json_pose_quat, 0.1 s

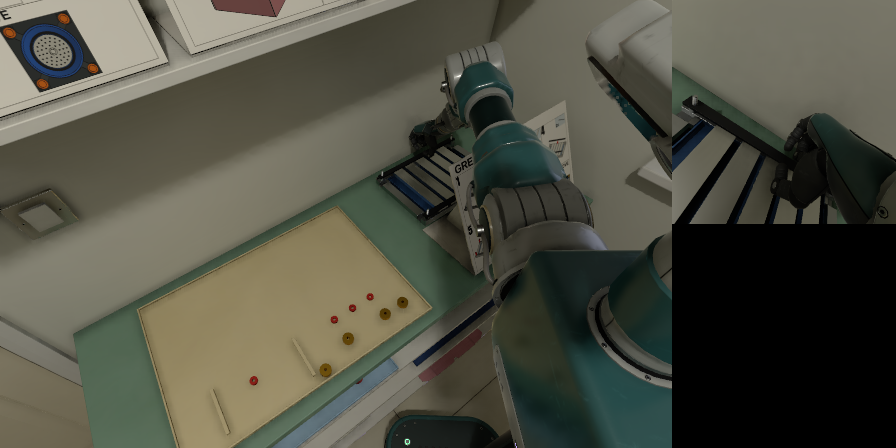R 75 -815 909, 2 1 -100, 59 -81 0, 9, tips 17 30 106, 17 65 108, 6 43 74, -10 40 66, -21 39 59. Base. Camera 259 112 1649, 8 -65 -76, -100 -4 -7
{"arm": {"position": [0.075, -0.815, 0.909], "rotation": [0.002, -0.951, -0.311, -0.010], "gripper": 0.009, "thumb": [0.017, 0.030, 0.106], "index": [0.017, 0.065, 0.108], "middle": [0.006, 0.043, 0.074], "ring": [-0.010, 0.040, 0.066], "little": [-0.021, 0.039, 0.059]}, "base": [0.000, 0.000, 0.000]}

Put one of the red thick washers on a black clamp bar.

{"arm": {"position": [0.072, -0.804, 0.924], "rotation": [0.002, -0.950, -0.311, -0.003], "gripper": 0.010}}
